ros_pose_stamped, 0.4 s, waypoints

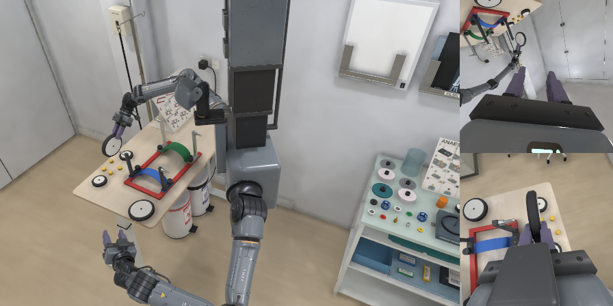R 611 -530 1105, 47 51 -72, 77 -64 6, 20. L 515 200 1220, 37 -92 -16, 85 26 45, 44. Base. Camera 198 965 2228, -10 -75 -66, -99 14 -1
right_pose: {position: {x: 0.6114, y: -0.5300, z: 1.1053}, orientation: {x: -0.833, y: -0.404, z: -0.352, w: 0.137}}
right_gripper: {position: 0.0197}
left_pose: {position: {x: 0.5154, y: 0.2001, z: 1.2199}, orientation: {x: 0.564, y: 0.513, z: -0.225, w: 0.607}}
left_gripper: {position: 0.0439}
base: {forward: 0.0000, left: 0.0000, turn_left: 0.000}

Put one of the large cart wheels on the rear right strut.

right_pose: {position: {x: 0.5926, y: -0.4983, z: 1.0968}, orientation: {x: -0.842, y: -0.415, z: -0.309, w: 0.151}}
right_gripper: {position: 0.0008}
left_pose: {position: {x: 0.5148, y: 0.2000, z: 1.2197}, orientation: {x: 0.564, y: 0.513, z: -0.225, w: 0.606}}
base: {forward: -0.0002, left: 0.0001, turn_left: 0.000}
